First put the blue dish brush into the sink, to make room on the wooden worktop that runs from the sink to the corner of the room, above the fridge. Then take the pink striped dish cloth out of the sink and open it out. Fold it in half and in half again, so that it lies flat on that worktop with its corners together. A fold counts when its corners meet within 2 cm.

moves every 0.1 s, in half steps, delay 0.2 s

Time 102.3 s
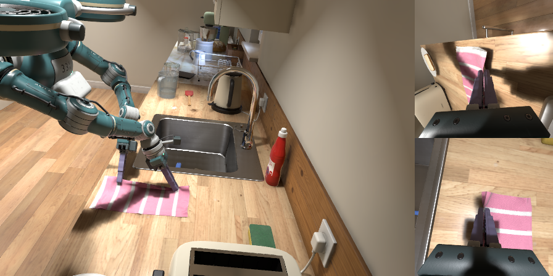C526 R491662472550587497500496400003e425586439 L443660472500579438500562579002e418592554

hold
hold
R498500499 L500498500
R498492501 L500490506
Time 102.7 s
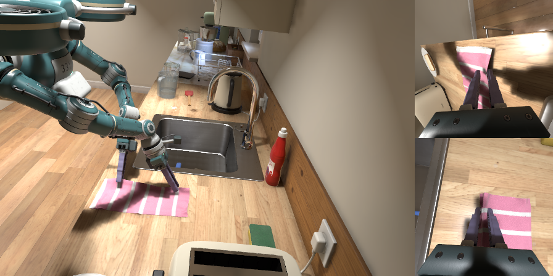C526 R491661472550587497500496400016e425586439 L443660472500579438500562579016e418592554

R496480501 L500480515502500501500
R494464500502498499503 L505466526e505472526
R489456495506502502506 L508456531504502499505
R485460486509522511500 L513462522510520492500
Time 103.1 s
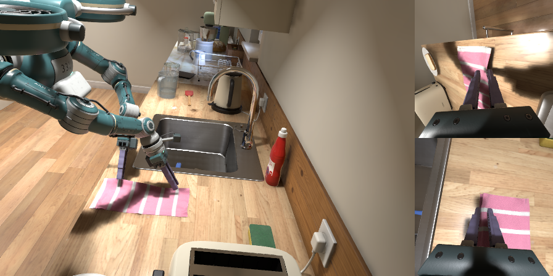C526 R491659472550587497500496400016e426585437 L443657474500579439500561579016e418591556

R481474472511544522510 L519478507516538486509
R475484462513558528500 L526490495522552481500
R472490457515562529504 L530496489522554479504
R470494457515562529500 L530496489518554478500
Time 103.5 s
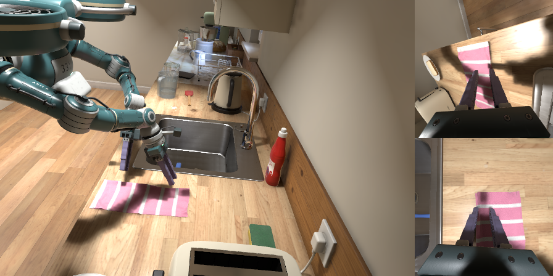C526 R488652469542591494482502402026e428582432 L446651477496584445516554582025e421585557

R470496459517562528503 L532498490515554475504
R469498462518562526500 L532498490512556472500
R468500464518562524504 L532500488510556470504
R465502468520562524500 L532504488508558469500
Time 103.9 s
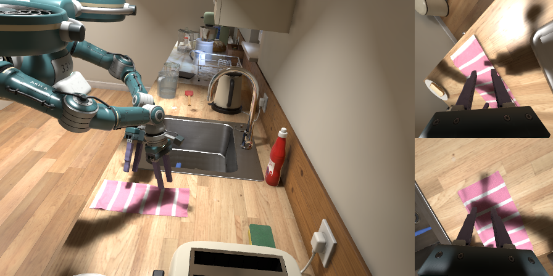C526 R482650461521598492443506418033e429580430 L452650475492591458553539575033e427581547

R463504467521562522504 L534506491506558469504
R460508471520562518500 L534508489500558469500
R462510473521562514504 L534510489494560469503
R459514474520562512500 L532512488492562469500
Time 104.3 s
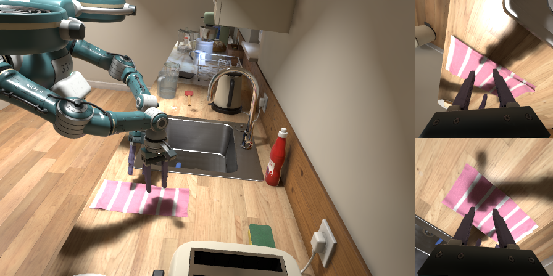C526 R475651454504600501414504449041e428581424 L458651473496594465584522549041e429580538

R463514477520558510500 L530512488491558471500
R469512483515548506500 L523512492492546477500
R480508488511532505500 L516508494494532484500
R489504495505516504500 L509504498
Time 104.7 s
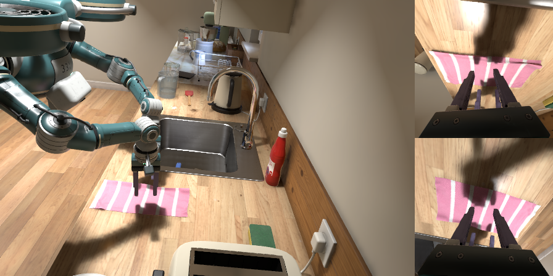C526 R468653450500599514401501488045e423585412 L464653471499592461599506511044e429582534

L504502499499506496500
hold
R500500500500500500500 L500500500
hold
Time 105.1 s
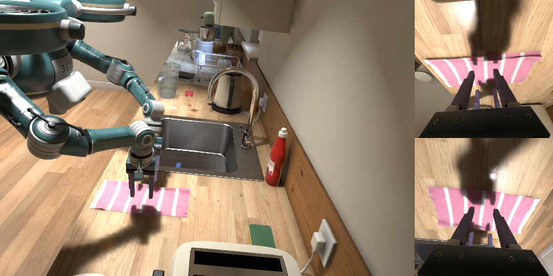C526 R466654449500599517400500499045e420587408 L466654470500591459600500501044e429583533

hold
R500510500 L501508498
R499520502500502500500 L501518496500502500500
R496534505500504500500 L500532494
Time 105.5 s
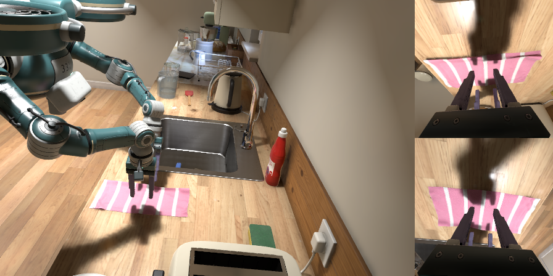C526 R466654449500598517400500499045e420587408 L466654470500591459600500501044e429583533

R498542508 L500538494500504500500
R498538508500502500500 L499534496
R499528502 L501526498
R500516500 L500518500
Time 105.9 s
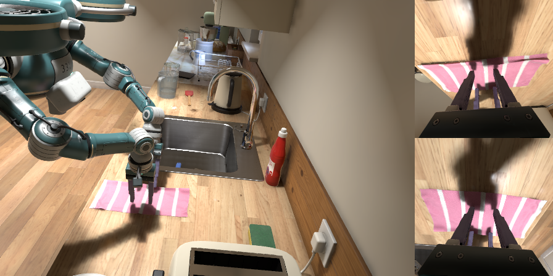C526 R465661450500598517400500501045e420589410 L466660469499591459600500499044e428585529

R500510500 L500512500
R500506500
hold
hold
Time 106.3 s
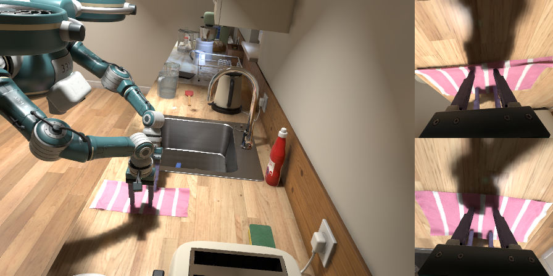C526 R466663450500598517400500501045e419590411 L466663469499591459600500498044e426587526

hold
hold
hold
R498504499501500498500
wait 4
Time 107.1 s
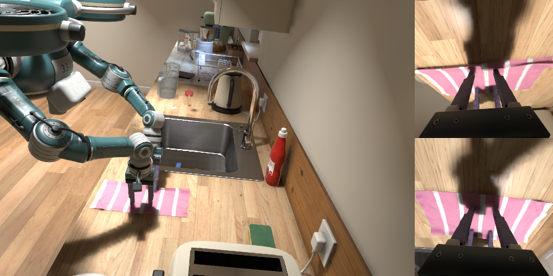C526 R466663450501598518400501501045e419591411 L466663469499591459600500498044e426587526

hold
R500506500
L500506500501500502500
hold
R498506499 L499506502502500501503
L497506503500500500503
L497506503500498500503
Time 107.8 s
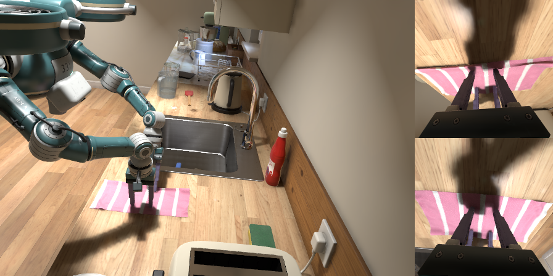C526 R466663450501598518400501501045e419590411 L466663469498591459600501498044e426587525

L497506503501498502503
hold
L498506501502500501500
hold
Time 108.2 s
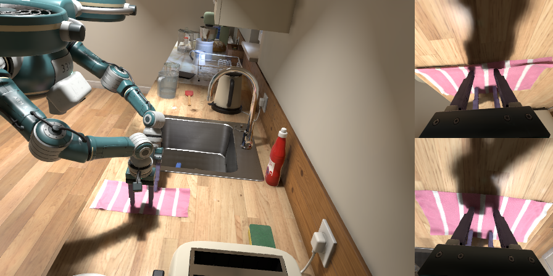C526 R466663450501598518400501501045e419591411 L466663469499591459600501499046e426587525

hold
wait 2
L497504503
R498506499500500500490 L497504503499500502490
R498506499500500500490 L497506503500500500490
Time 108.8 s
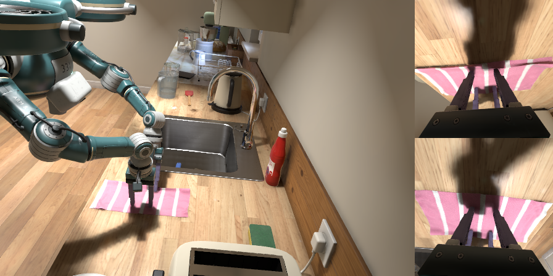C526 R466663450501598518400501501045e419591411 L466663469499591459600501499046e426587525

R498508499500500500490 L498506501502500501490
R498508499500500500490 L497506503502500501500
R498506499500500500490 L495506503501500502490
R496506499500500500490 L495506503499500502490
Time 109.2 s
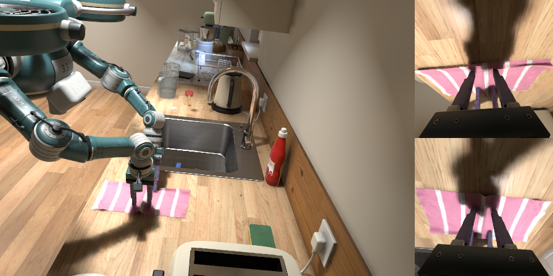C526 R466663450501598518400500501035e419590411 L467663469499591459600500499038e426587525

R496506499500500500490 L495506503501500502490
R496506501500500500490 L495506503502500501490
R496506501500500500490 L493506502502500501490
R496506501500500500491 L495506503500500500490
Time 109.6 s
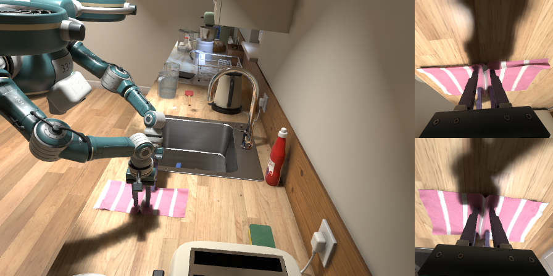C526 R466663450501598518400500501022e419590411 L467663469499591459600501499023e426587525

R496506499500500500492 L495506503499500502491
L495506503501500502494
R496506499500502500495
L496506501502500501500
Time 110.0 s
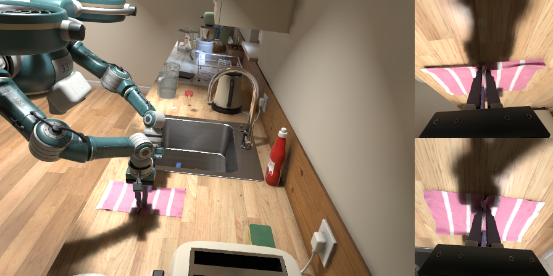C526 R466663450501598518400501501008e419591411 L466663469499591459600501499006e426587525

hold
hold
L495504503
R496500499 L495500503
R496492499 L497492503
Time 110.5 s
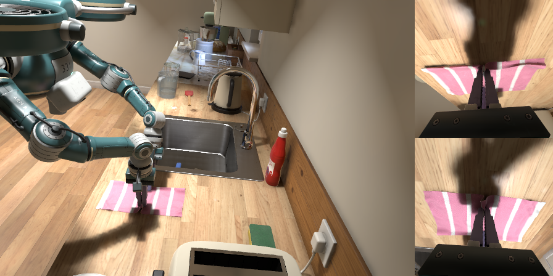C526 R466663450501598518400501502003e419591411 L466663469499591459600501499005e426587525

R496474499 L498474501500500500495e513480520
R500458500e507478483 L500458500e515472527
R502466501 L499466502e513480520
R500484500 L500484500
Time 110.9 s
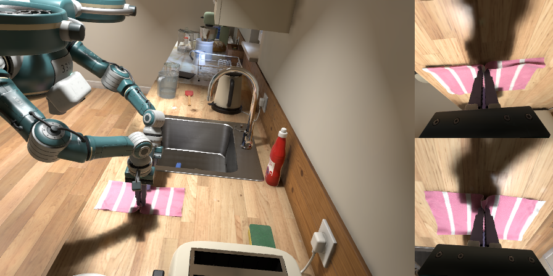C526 R465662450501598518400501502003e419590410 L466661469499591459600501499004e427586527

hold
hold
hold
hold
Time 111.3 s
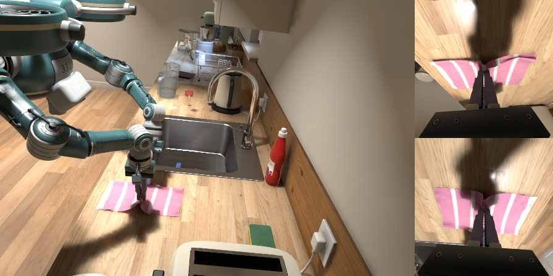C526 R465657450501598518400501502003e420588408 L466657469499591459600501499003e429583530

hold
R504494501499498498500 L502492501501500498500
R508482500 L508482500501500496500
R518462501500500494500 L518464501500500492500
R527446499500500492500 L527448499499500489500
R539434500500500485500 L537436500500500485500
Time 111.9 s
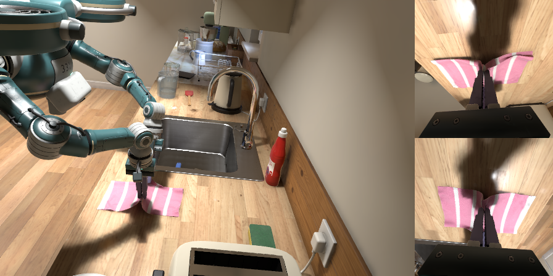C526 R466655450502598517400502501003e420587408 L467654469500592460600499499003e429582530

R546432500498500483500 L546432500501500482500
R554430500499500479500 L552430500500500477500
R558430499500500477500 L556432499499500475500
R562434500499500473500 L563436498499500475500
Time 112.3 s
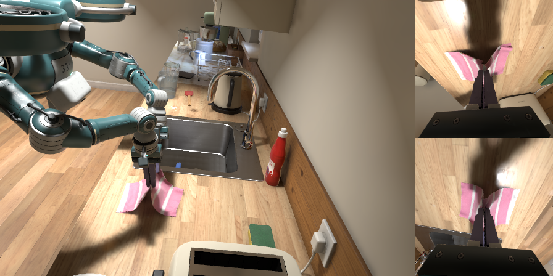C526 R474642450512598517401512501003e422582407 L474642469510591460599489499003e431577533

R568438500500500471500 L569440498499500473500
R573446499500500469500 L573446497500500469500
R579454501501500467500 L579454499499500465500
R581462501499500465500 L579464499499500465500
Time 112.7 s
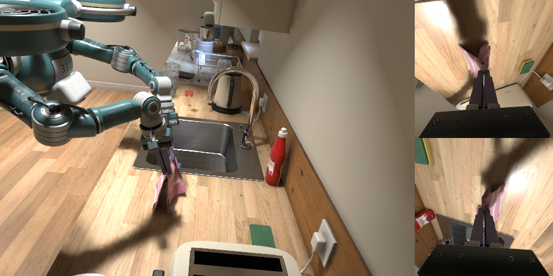C526 R486630450529594517404529501003e424577407 L487630469525588459596472499003e433571533

R579472501499500465500 L579470501499500466500
R569482498500500469500 L570482501500500471500
R558492499501500475500 L558492499501498475500
R542498499500500484500 L542498499501498482500
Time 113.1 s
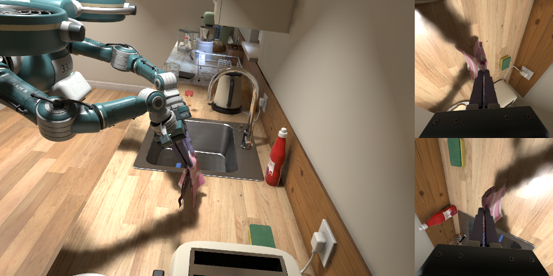C526 R502623450549586517413549501003e426575409 L502623469544580459587451498003e433569530

R527500501499500487500 L527500499499500487500
R513500499 L515500500
hold
hold
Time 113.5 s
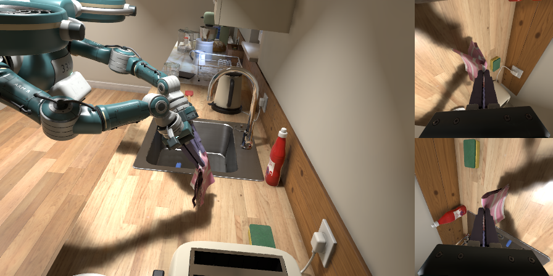C526 R509622450558580517419559501003e427576411 L509622469553574459581442499003e433570526

hold
hold
hold
hold
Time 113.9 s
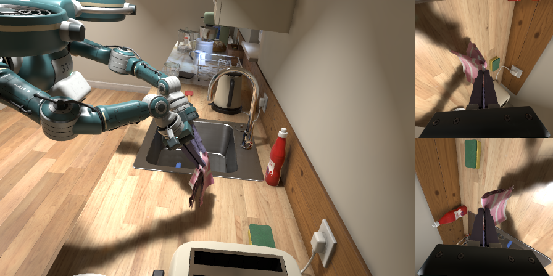C526 R509622450558580517419559501003e427576411 L510622469553574459581441499003e433570525

hold
hold
hold
hold
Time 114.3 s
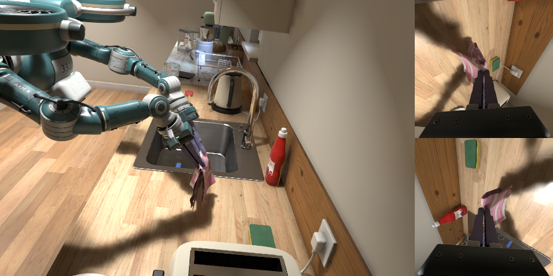C526 R509622450558580517419559501003e427576411 L509622469553574459581442499003e433570525

hold
hold
hold
hold
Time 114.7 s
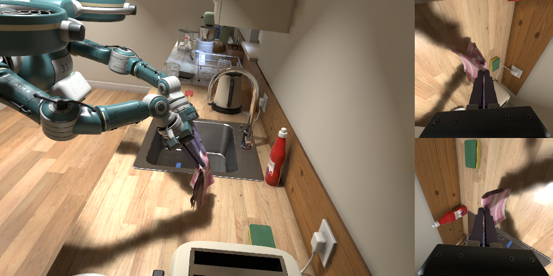C526 R509622450558580517419559501003e427576411 L509622469553574459581442499003e433570525

hold
hold
hold
hold
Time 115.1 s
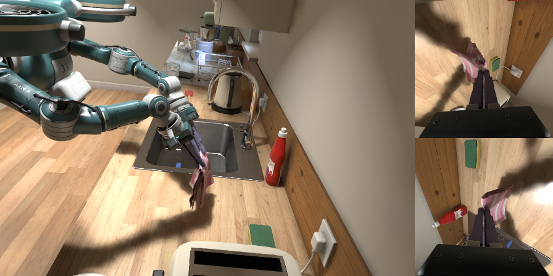C526 R509622450558580517419559501003e427576411 L509622469553574459581442499003e433570525

hold
hold
hold
hold
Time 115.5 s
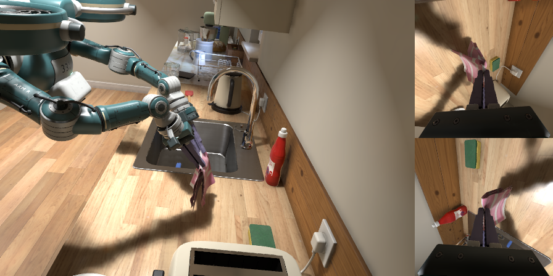C526 R509622450558580517419559501003e427576411 L509622469553574459581442499003e433570525

hold
hold
R498506501 L498506499
R494514500 L494514500
R487526501499500502500 L487526501e499506512
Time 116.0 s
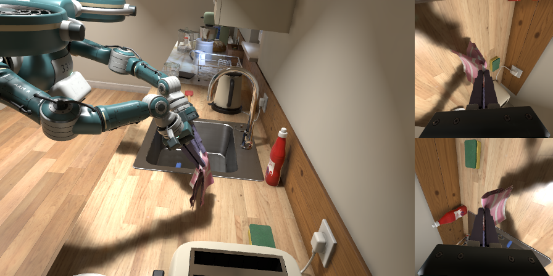C526 R509622450558580517419559501003e427576411 L509622469553574459581442499003e433570525

R480534499 L481534501
R469536500501500504500 L469536500
R456536501 L456536501
R448530500501500504500 L446530500
